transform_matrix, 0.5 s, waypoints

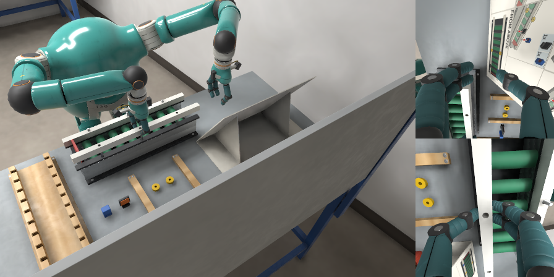R 446 2 138, -6 -1 -100, -100 -2 6, 13, tips 0 -15 144, 12 15 146, -12 16 146. L 486 307 183, -1 0 -100, 100 0 -1, 35, tips 0 27 145, 12 -25 147, -12 -26 147. Base. Camera 1206 -263 984, -53 39 -75, 55 84 5
right matrix: 0.016 -0.998 -0.056 0.446 -1.000 -0.016 -0.010 0.002 0.010 0.056 -0.998 0.138; gripper: 0.013; thumb: 0.000 -0.015 0.144; index: 0.012 0.015 0.146; middle: -0.012 0.016 0.146
left matrix: 0.003 1.000 -0.007 0.486 1.000 -0.003 0.002 0.307 0.002 -0.007 -1.000 0.183; gripper: 0.035; thumb: 0.000 0.027 0.145; index: 0.012 -0.025 0.147; middle: -0.012 -0.026 0.147
base: 0.000 0.000 0.000

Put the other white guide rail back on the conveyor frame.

right matrix: 0.015 -0.998 -0.056 0.446 -1.000 -0.015 -0.006 0.002 0.005 0.056 -0.998 0.130; gripper: 0.000; thumb: 0.000 0.014 0.127; index: 0.012 -0.010 0.133; middle: -0.012 -0.007 0.135
left matrix: 0.001 1.000 -0.003 0.486 1.000 -0.001 0.002 0.307 0.002 -0.003 -1.000 0.184; middle: -0.012 -0.026 0.146
